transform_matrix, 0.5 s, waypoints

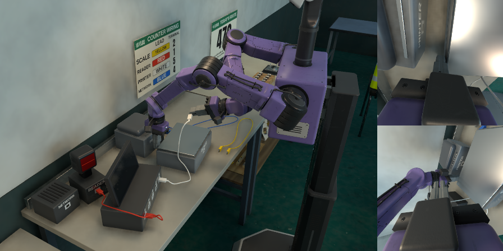R 449 82 253, 94 -3 -34, -33 -34 -88, 3. L 599 130 84, 3 0 -100, -98 18 -3, 0. Base. Camera 58 1349 992, 26 -81 -52, -95 -31 1
right matrix: 0.084 -0.331 0.940 0.449 -0.941 -0.335 -0.034 0.082 0.327 -0.882 -0.340 0.253; gripper: 0.003
left matrix: -0.179 -0.983 0.031 0.599 -0.984 0.179 0.000 0.130 -0.006 -0.031 -1.000 0.084; gripper: 0.000
base: 0.000 0.000 0.000

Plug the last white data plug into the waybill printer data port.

right matrix: 0.083 -0.328 0.941 0.445 -0.942 -0.334 -0.034 0.082 0.326 -0.883 -0.337 0.255; gripper: 0.000
left matrix: -0.191 -0.982 -0.001 0.583 -0.982 0.191 -0.002 0.126 0.002 0.001 -1.000 0.080
